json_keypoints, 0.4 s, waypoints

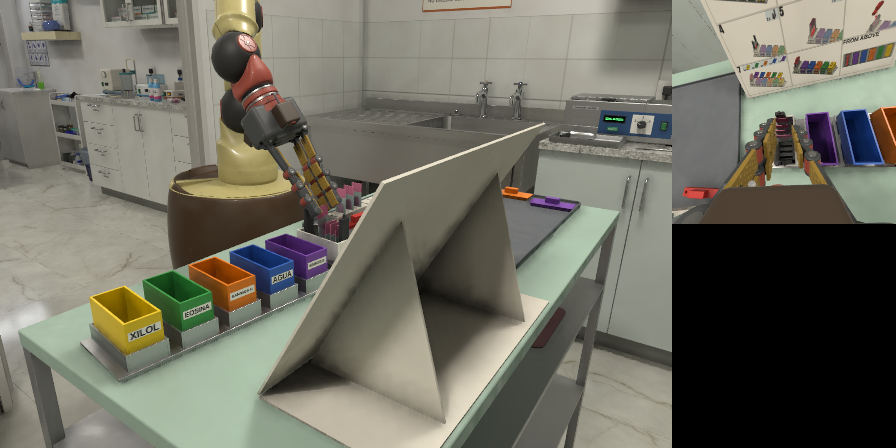R 390 -442 994, 57 -15 -81, -43 -89 -14, 25. Base. Camera 654 -1190 1226, -28 90 -32, 95 30 0
{"arm": {"points": [320.9, -424.2, 1091.0, 399.5, -421.7, 997.6, 380.2, -461.9, 991.1]}, "base": [0.0, 0.0, 0.000]}

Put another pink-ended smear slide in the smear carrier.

{"arm": {"points": [324.4, -417.0, 1089.6, 399.0, -422.9, 994.0, 382.9, -456.5, 990.8]}}
